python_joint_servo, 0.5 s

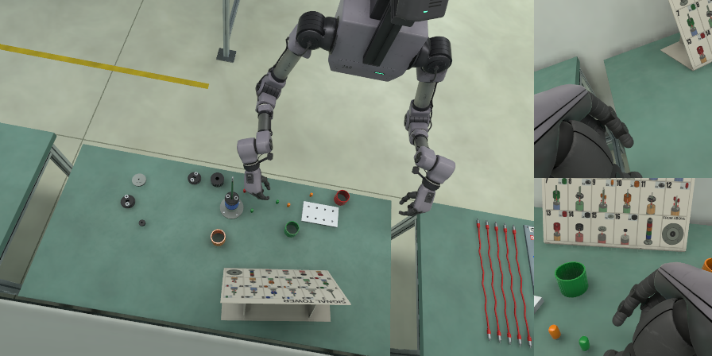R joints -1 19 107 40 -67 20, 480 -265 82, -4 53 -85, 99 -7 -9, 14, tips 15 26 124, 22 67 125, 5 44 74, -11 40 66, -27 37 60. L joints 1 16 122 23 -83 23, 469 279 160, -1 -30 -95, -99 -10 4, 14, tips 15 -26 125, 22 -67 126, 5 -43 74, -11 -40 66, -27 -37 59. Torso joints 481. Base. Camera 1042 -317 1452, -42 3 -91, -15 98 10
right.servo_j([-0.015, 0.333, 1.863, 0.706, -1.166, 0.351])
right.gripper.move(0.014)
right.move_thumb(0.015, 0.026, 0.124)
right.move_index(0.022, 0.067, 0.125)
right.move_middle(0.005, 0.044, 0.074)
right.move_ring(-0.011, 0.040, 0.066)
right.move_little(-0.027, 0.037, 0.060)
left.servo_j([0.016, 0.281, 2.126, 0.409, -1.452, 0.396])
left.gripper.move(0.014)
left.move_thumb(0.015, -0.026, 0.125)
left.move_index(0.022, -0.067, 0.126)
left.move_middle(0.005, -0.043, 0.074)
left.move_ring(-0.011, -0.040, 0.066)
left.move_little(-0.027, -0.037, 0.059)
torso.move(0.481)
base.move(0.000, 0.000, 0.000)

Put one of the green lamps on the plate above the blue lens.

right.servo_j([0.033, 0.314, 1.768, 0.758, -1.132, 0.354])
right.gripper.move(0.015)
left.servo_j([0.016, 0.283, 2.125, 0.412, -1.451, 0.397])
left.move_index(0.023, -0.067, 0.126)
